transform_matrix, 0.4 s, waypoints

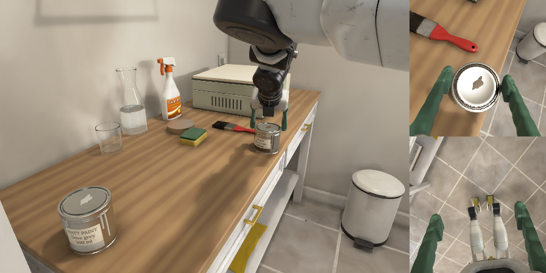R 433 6 366, 0 0 -100, 0 -100 0, 124. L 828 241 90, 54 -31 -78, -50 -87 0, 85. Camera 102 639 415, 88 -22 -42, -25 -97 -3
right matrix: 1.000 0.000 0.002 0.433 0.000 -1.000 0.000 0.006 0.002 0.000 -1.000 0.366; gripper: 0.124
left matrix: 0.680 -0.498 0.539 0.828 -0.390 -0.867 -0.309 0.241 0.621 0.000 -0.784 0.090; gripper: 0.085

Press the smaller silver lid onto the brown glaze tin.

left matrix: 0.684 -0.498 0.532 0.828 -0.391 -0.867 -0.309 0.241 0.615 0.003 -0.788 0.095; gripper: 0.072
